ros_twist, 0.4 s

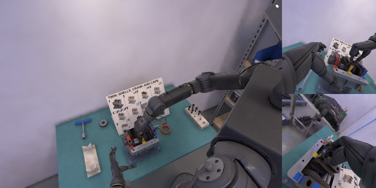R 433 64 228, 0 0 -100, 34 94 0, 9, tips 8 24 105, 18 53 106, 5 38 58, -8 34 52, -18 34 47. L 416 206 226, 13 -92 -36, -98 -7 -19, 81, tips 12 25 95, 18 -104 95, 3 -104 96, -10 -104 93, -24 -101 75. Base. Camera 137 363 976, 48 -50 -72, -75 -66 -4

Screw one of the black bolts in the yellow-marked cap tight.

right_twist: {linear: {x: 0.000, y: 0.000, z: 0.000}, angular: {x: 0.00, y: 0.00, z: 0.00}}
right_gripper: {position: 0.000}
right_thumb: {thumb_x: 0.011, thumb_y: 0.027, thumb_z: -0.003}
right_index: {index_x: -0.005, index_y: -0.029, index_z: -0.007}
right_middle: {middle_x: 0.000, middle_y: 0.000, middle_z: 0.000}
right_ring: {ring_x: 0.000, ring_y: 0.000, ring_z: 0.000}
right_little: {little_x: 0.000, little_y: 0.000, little_z: 0.000}
left_twist: {linear: {x: 0.000, y: 0.000, z: 0.000}, angular: {x: 0.00, y: 0.00, z: 0.00}}
left_gripper: {position: 0.081}
left_thumb: {thumb_x: 0.000, thumb_y: 0.000, thumb_z: 0.000}
left_index: {index_x: 0.000, index_y: 0.000, index_z: 0.000}
left_middle: {middle_x: 0.000, middle_y: 0.000, middle_z: 0.000}
left_ring: {ring_x: 0.000, ring_y: 0.000, ring_z: 0.000}
left_little: {little_x: 0.000, little_y: 0.000, little_z: 0.000}
cmd_vel: {linear: {x: 0.000, y: 0.000}, angular: {z: 0.000}}
